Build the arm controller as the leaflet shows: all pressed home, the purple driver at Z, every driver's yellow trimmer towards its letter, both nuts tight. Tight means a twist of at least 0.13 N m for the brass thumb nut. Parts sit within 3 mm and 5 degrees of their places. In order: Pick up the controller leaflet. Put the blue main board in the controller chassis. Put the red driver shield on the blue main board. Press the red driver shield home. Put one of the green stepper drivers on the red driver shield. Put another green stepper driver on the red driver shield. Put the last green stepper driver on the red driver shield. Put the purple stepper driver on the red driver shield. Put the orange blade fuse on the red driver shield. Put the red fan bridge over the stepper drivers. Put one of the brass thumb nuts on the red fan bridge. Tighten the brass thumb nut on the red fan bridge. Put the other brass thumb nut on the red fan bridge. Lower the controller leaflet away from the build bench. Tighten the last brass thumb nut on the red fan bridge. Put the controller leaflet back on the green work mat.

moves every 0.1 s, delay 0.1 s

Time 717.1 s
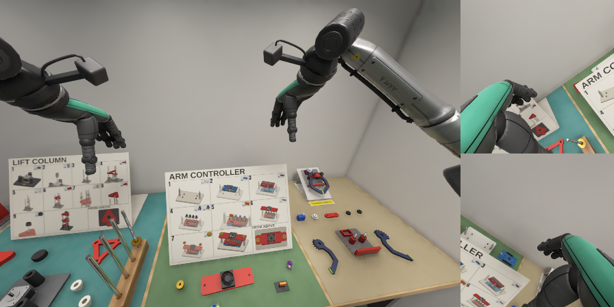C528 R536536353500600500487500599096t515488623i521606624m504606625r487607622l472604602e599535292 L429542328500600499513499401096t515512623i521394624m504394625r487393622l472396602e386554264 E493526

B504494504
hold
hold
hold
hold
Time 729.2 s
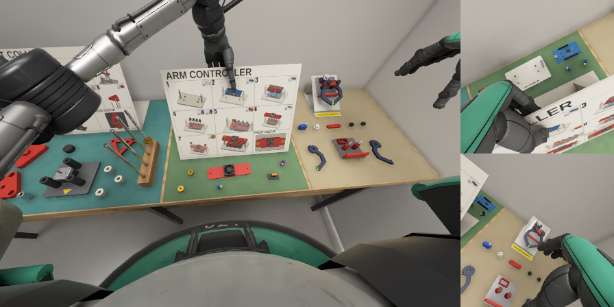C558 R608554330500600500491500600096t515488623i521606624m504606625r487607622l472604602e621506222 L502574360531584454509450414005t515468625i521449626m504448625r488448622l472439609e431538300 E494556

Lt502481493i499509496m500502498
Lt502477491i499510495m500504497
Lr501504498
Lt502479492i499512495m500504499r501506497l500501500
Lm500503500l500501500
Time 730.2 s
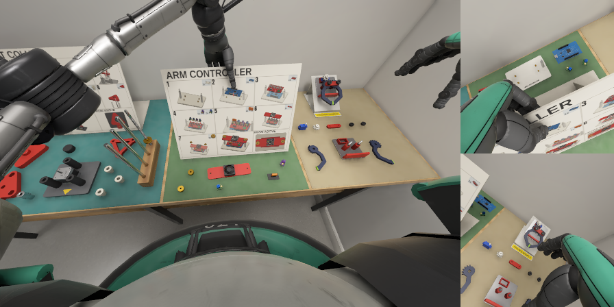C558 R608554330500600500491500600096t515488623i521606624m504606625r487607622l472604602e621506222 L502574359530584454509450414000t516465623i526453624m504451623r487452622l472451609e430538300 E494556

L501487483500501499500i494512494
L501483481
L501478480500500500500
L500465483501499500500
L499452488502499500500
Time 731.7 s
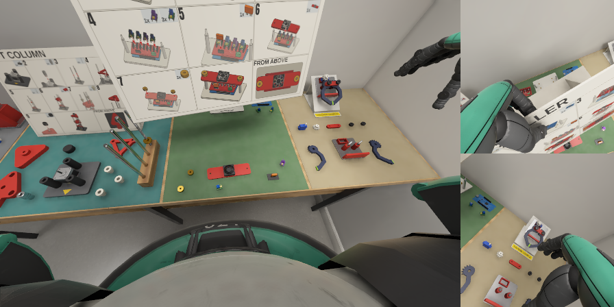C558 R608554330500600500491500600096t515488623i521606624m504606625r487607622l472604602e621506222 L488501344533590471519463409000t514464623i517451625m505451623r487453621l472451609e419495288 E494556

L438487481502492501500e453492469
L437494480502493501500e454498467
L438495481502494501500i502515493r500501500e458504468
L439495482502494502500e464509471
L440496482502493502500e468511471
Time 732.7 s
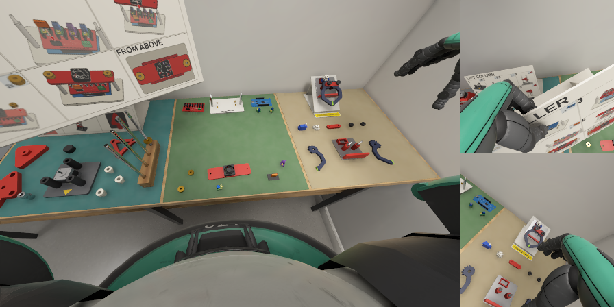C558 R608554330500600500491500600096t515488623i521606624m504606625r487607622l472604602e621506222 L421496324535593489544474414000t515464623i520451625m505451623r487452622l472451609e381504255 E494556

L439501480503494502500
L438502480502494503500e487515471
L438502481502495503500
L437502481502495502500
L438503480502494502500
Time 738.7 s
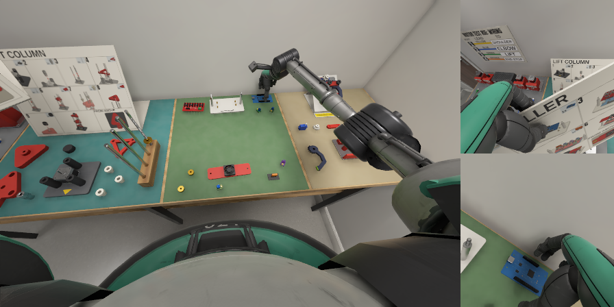C558 R539615406500600500493500600075t515502624i523591626m506592625r490540566l479539559e573563302 L335499298526596510567489427000t515464623i520452625m505451623r487452622l472451609e373515234 E494556

hold
hold
R500493500e503495501
R500484500
R501472500
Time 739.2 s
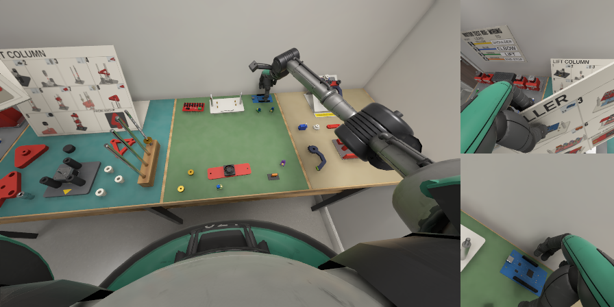C558 R539613406500600500493500600075t515502624i523591626m506592625r490540566l479539559e574561303 L335499298526596510567489427000t515464623i520452625m505451623r487452622l472451609e373515234 E494556

R501465499
R501467499
R501475500
R500487500
R500495500
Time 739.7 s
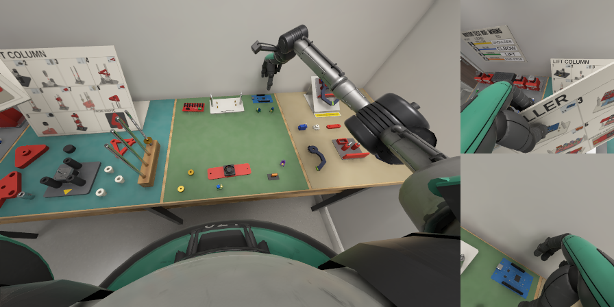C558 R540598406500600500493500600075t515502624i523591626m506592625r490540566l479539559e576558304 L335499298526596510567489427000t515464623i520452625m505451623r487452622l472451609e373515234 E494556

hold
hold
R500493499
R500485499
R500474500
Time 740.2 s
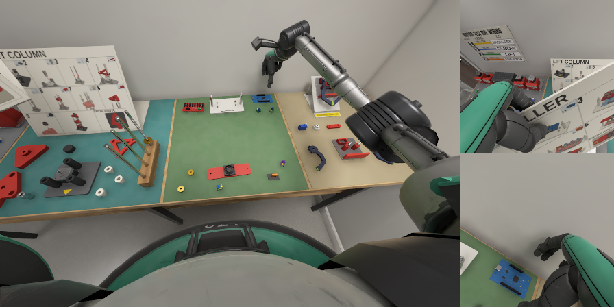C558 R539596405500600500493500600075t515502624i523591626m506592625r490540566l479539559e576557304 L335499298526596510567489427000t515464623i520452625m505451623r487452622l472451609e373515234 E494556

R500467501
R500470500
R500479499
R500489499
hold
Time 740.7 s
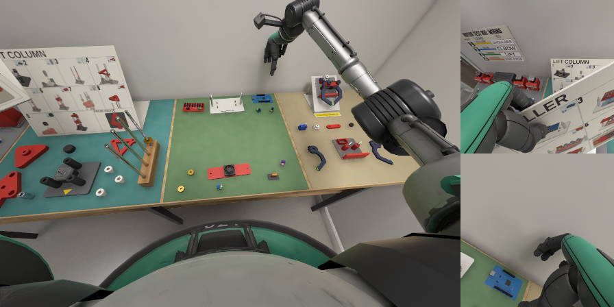C558 R539582406500600500493500600075t515502624i523591626m506592625r490540566l479539559e577552306 L335499298526596510567489427000t515464623i520452625m505451623r487452622l472451609e373515234 E494556

hold
hold
R501503501 L501500499e500503503
R501510501e495516501 L502507499e500513509
R500519500e492531501 L501517501499500500500t501482493i499517492e499524514
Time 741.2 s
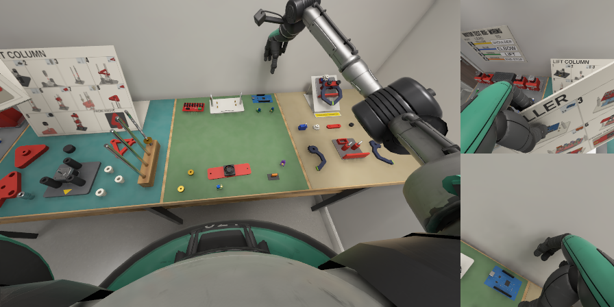C558 R539583406500600500493500600075t515502624i523591626m506592625r490540566l479539559e576554306 L336499298526596510567489427000t515464623i520452625m505451623r487452622l472451609e373517235 E494556

R499526500499500500500e491537501 L500523502e499527510
R500525501e492536501 L500523501e499525504
R501519500e493534502 L501518499e499521502
R501509499501500500500e494529503 L501510497e500516505
R501500499e494517502 L501501496
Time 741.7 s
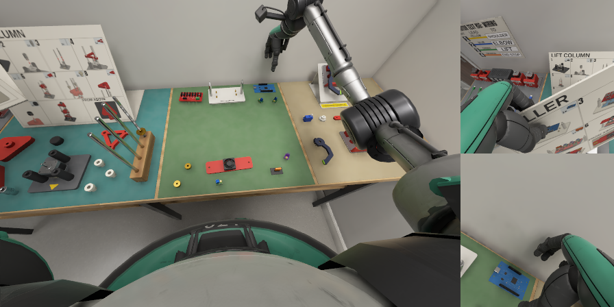C560 R540583402500600499493501600075t515502624i523591626m506592625r490540566l479539559e572561303 L336499294526596509568489427000t515464623i520452625m505451623r487452622l472451609e373518234 E494556

hold
hold
hold
hold
R502510511500501500500
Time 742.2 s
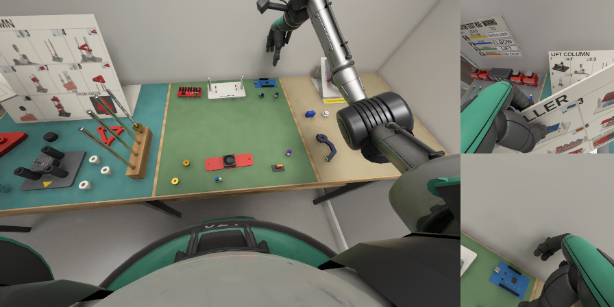C561 R540580401500600500493500600075t515502624i523591626m506592625r490540566l479539559e571560303 L336497293526596510567489427000t515464623i520452625m505451623r487452622l472451609e373516235 E494556

R503521521500502500500
R503536516
R503549507
R502547506m500509499 L501500504500500500500
R500531506m500509499
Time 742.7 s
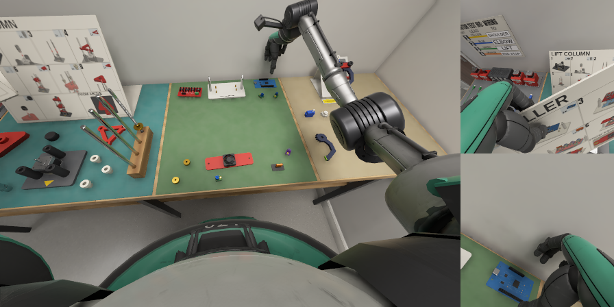C560 R541596407500600502495498600072t515502624i523591626m506586626r490540566l479539559e568563303 L336497293527596510567489427000t515464623i520452625m505451623r487452622l472451609e373516236 E494556

R500517505m500511499
Rm501513498
R500506506m501513498
Rm501514498
Rm501515498
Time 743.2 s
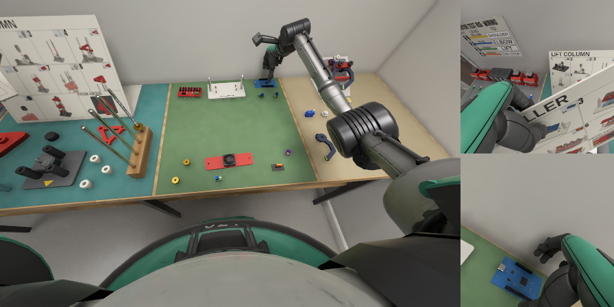C560 R541600407500600504495496600072t515502624i523591626m506586626r490540566l479539559e568565302 L336497293527596510567489427000t515464623i520452625m505451623r487452622l472451609e373516236 E494556

Rm501515497
R499510507m501515497
R499515507m501515497
R499520507m501516497
R500523508
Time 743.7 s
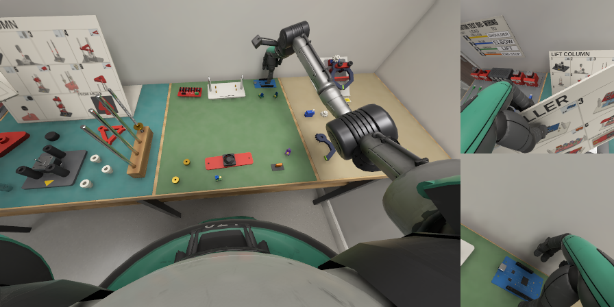C560 R541603408500600506496494600075t515502624i523591626m506591625r490540566l479539559e568567302 L336497293527596511567489427000t515464623i520452625m505451623r487452622l472451609e373516236 E494556

R500523508
R500523508
R500519509m501513497
R501515509
hold
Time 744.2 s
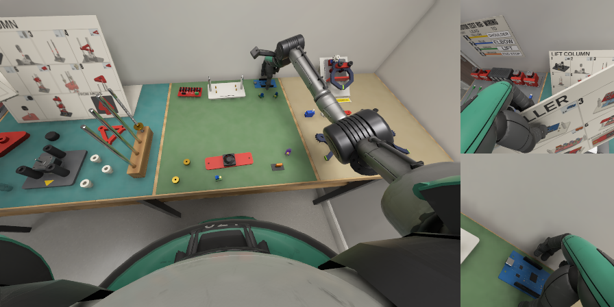C560 R540609408499600507496493600075t515502624i523591626m506592625r490540566l479539559e567569301 L336497293527596511567489427000t515464623i520452625m505451623r487452622l472451609e373516236 E494556

hold
hold
Rm501512496
hold
R500507507m501512497
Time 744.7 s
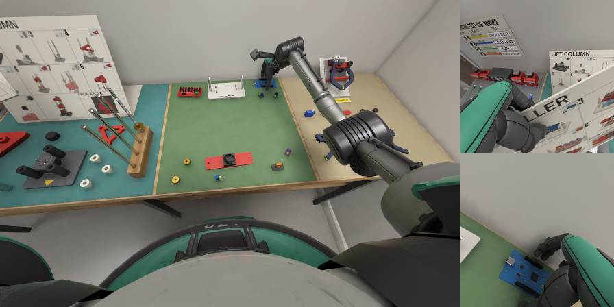C560 R541610408499600507496493600075t515502624i523591626m506591625r490540566l479539559e568569300 L336497293527596511567489427000t515464623i520452625m505451623r487452622l472451609e373516236 E494556

R500506505
R501503502
R501501499m501510498
R501498497
R501496495m501504499
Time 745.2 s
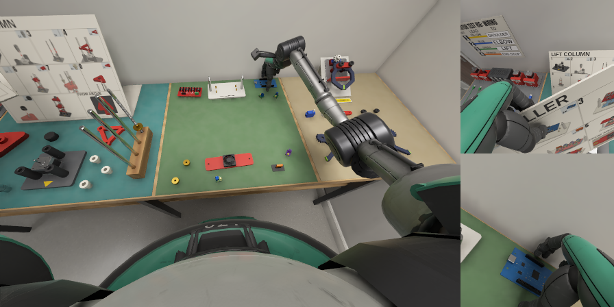C561 R541610404500600504495496600078t515502624i523591626m507599624r490540566l479539559e569570298 L336497293526596510567489427000t515464623i520452625m505451623r487452622l472451609e373516235 E494556

R500495495m500501500
R500496495m500495501
Rm499491502 L501499499
Rm499492502
Rm499495501
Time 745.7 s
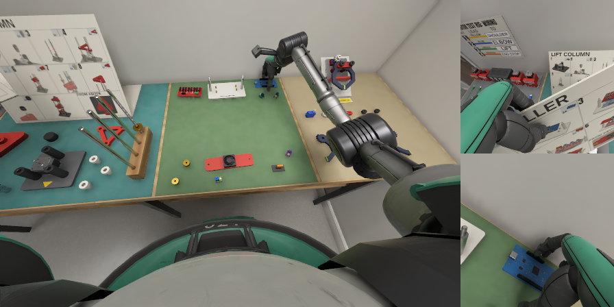C561 R541608402500600501495499600077t515502624i523591626m507595625r490540566l479539559e570569298 L336497293527596510567489427000t515464623i520452625m505451623r487452622l472451609e373516234 E494556

hold
Rt500497500i500503499m500502500
R500499499t500492500i500509499m500508500
R499499499t500488499i500509500m500512500
R499500499
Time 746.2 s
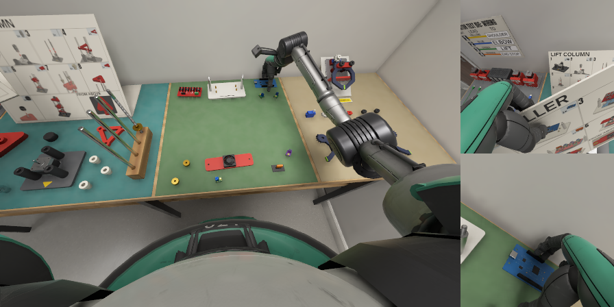C561 R541608402500600500495500600087t515496624i523598625m506598625r490540566l479539559e570569298 L336497293527596510567489427000t515464623i520452625m505451623r487452622l472451609e373516234 E494556

Ri500505500
R500502500t500499500
R500504500
R500505499
R501506499
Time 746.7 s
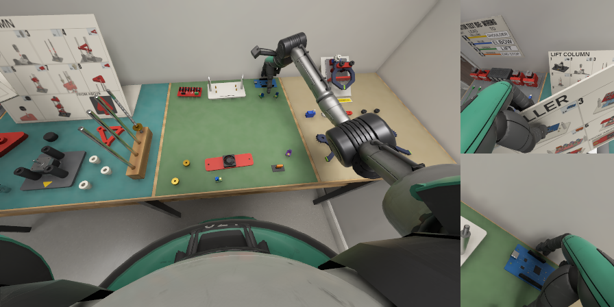C561 R540610402500600500495500600096t515489623i523603625m506605625r490540566l479539559e569570297 L336497293527596510567489427000t515464623i520452625m505451623r487452622l472451609e373516234 E494556

R501505500
R500504500
hold
hold
hold
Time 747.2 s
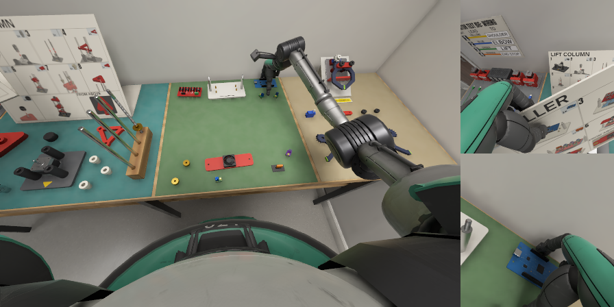C561 R540612402500600500495500600096t515489623i523603625m506605625r490540566l479539559e569570297 L336497293527596510567489427000t515464623i520452625m505451623r487452622l472451609e373516234 E494556

hold
Rt500509501i500496500m500495500
Ri500496500
Ri500499499m500495500
Rt500505500i501506498m500494500
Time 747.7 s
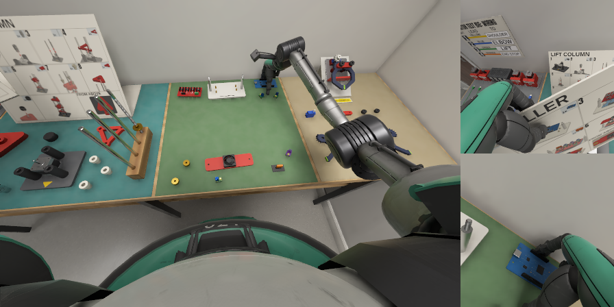C561 R540612402500600500495500600087t515498624i523597627m506601625r490540566l479539559e569570297 L336497293527596510567489427000t515464623i520452625m505451623r487452622l472451609e373516234 E494556

Rt500505500
Rt500505500m500495500
Rt500505500m500494500
Rt500505500
Rt500505500i500504499m500494500 Lt502482494
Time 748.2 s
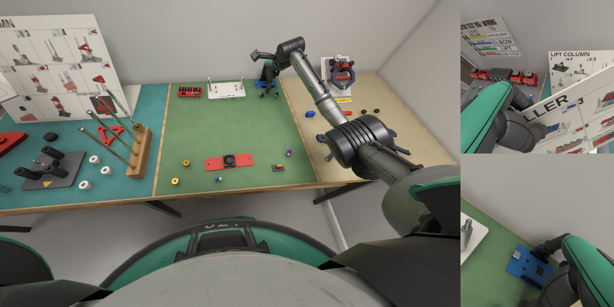C561 R540612402500600500495500600077t515505624i524600626m506594625r490540566l479539559e569570297 L336497293527596510567489427000t515464623i520452625m505451623r487452622l472451609e373516234 E494556

Rt500505500m500495501
Rt500504500m500495500 Lt502480493i498518491m500505498
R501500500499500500500t500504500m500495500
Rt500504500m500495500
Rm500495500
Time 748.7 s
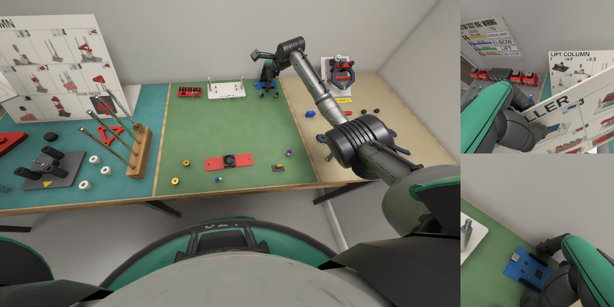C561 R540611402500600500494500600070t515511624i524604625m506589625r490540566l479539559e569570298 L336497293527596510567489427000t515465624i521453625m505452623r487452622l472451609e373516234 E494556

R500501499t500503500m500495500
hold
Rt500502500m500495500
Rt500502500
Rt500502500m500495500
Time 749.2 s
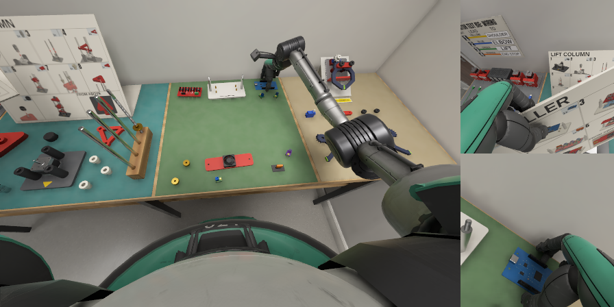C561 R540611402500600500494500600065t515514624i524604625m506585625r490540566l479539559e569570297 L336497293527596510567489427000t515465624i521453625m505452623r487452622l472451609e373516234 E494556

Rt500502500m500495500
Rt500502500
R501500499t500497500m500495500
hold
Rm500495500
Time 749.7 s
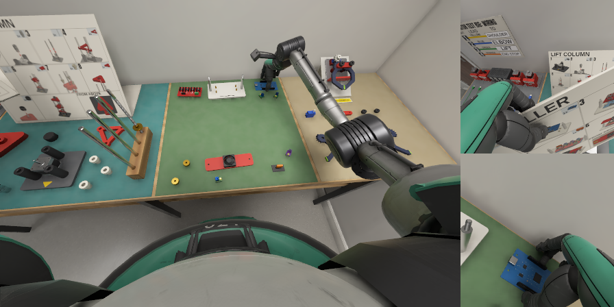C561 R540611402500600500494500600064t515514624i524604625m506581625r490540566l479539559e569570297 L336497293527596510567489427000t515465624i521453625m505452623r487452622l472451609e373516234 E494556

Rt500498500m500495500
Rm500495500
Rm500495500
Rt500499500m500495500
R500500500m500495500
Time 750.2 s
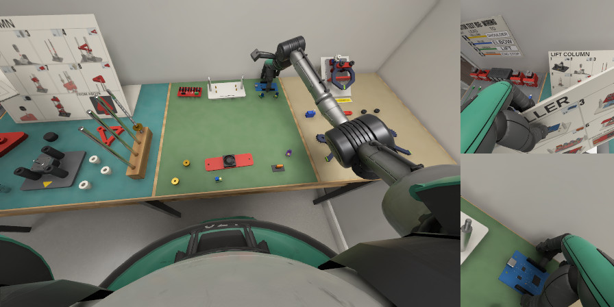C561 R540611402500600500495500600064t515511624i524604625m506577625r490540566l479539559e569570297 L336497293527596510567489427000t515465624i521453625m505452623r487452622l472451609e373516234 E494556

R500500499500501500500t500492500i500486500m500516499 Lt503479492
R500500498500503500500t500491500m500519499
R500499498500504500500t500494500i500491499m501520499
hold
R500499500500501500500t500501500m500499500
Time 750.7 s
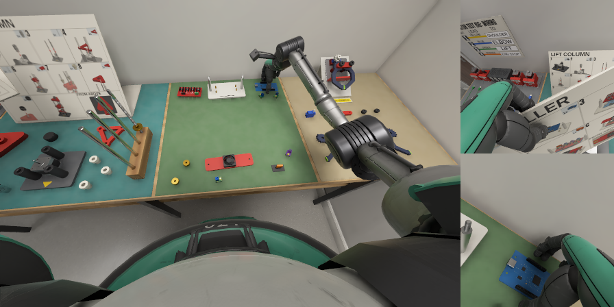C561 R540611401500600500499500600075t515503624i524590625m506595625r490540566l479539559e569571297 L336497293527596510567489427000t515465624i521453625m505452623r487452622l472451609e373516234 E494556

Rm500494501
hold
hold
hold
Rt500504500i500495500m500496500
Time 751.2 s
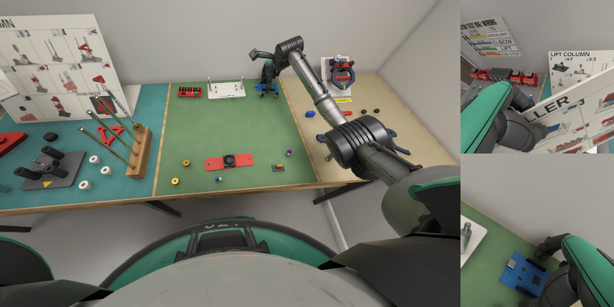C561 R540611401500600500499500600072t515504624i524590625m507591625r490540566l479539559e569571297 L336497293527596510567489427000t515465624i521453625m505452623r487452622l472451609e373516234 E494556

Ri500494500m500495500
Rt500504500i500494500m500495500
Rt500504500i500495500m500495500
Rt500504500i500495500m500495500
Rt500504500i500495500m500495500
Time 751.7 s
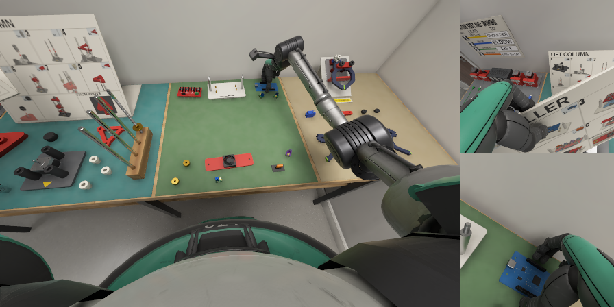C561 R540611401500600500499500600059t515509624i524582625m507584625r490540566l479539559e569571297 L336497293527596510567489427000t515465624i521453625m505452623r487452622l472451609e373516234 E494556

Rt500504500i500495500m500495500
Rt500504500i500495500m500495500
Rt500504500i500499500m500495500
Rt500499500i500501500m500495500
Rt501503500i500499500m500499500
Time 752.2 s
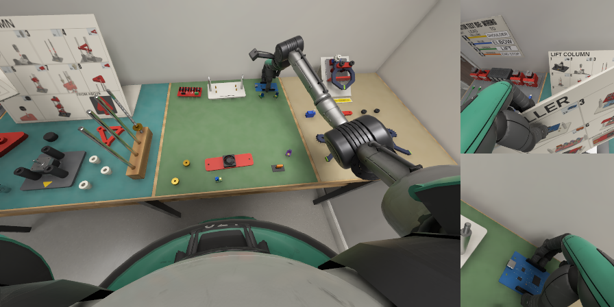C561 R540611401500600500499500600050t515513625i524577625m507577626r490540566l479539559e569571297 L336497293527596510567489427000t516465624i521453625m505452623r487452622l472451609e373516234 E494556

Rt501508500i500496500m500497499r500500498l500500499
Rt501514498i499493499m500495498r500500497l500500497
Rt501514498m500494498r500500497
R500499500t500514498i499492499m499493498r500500497l501500497
R500496499r500500497
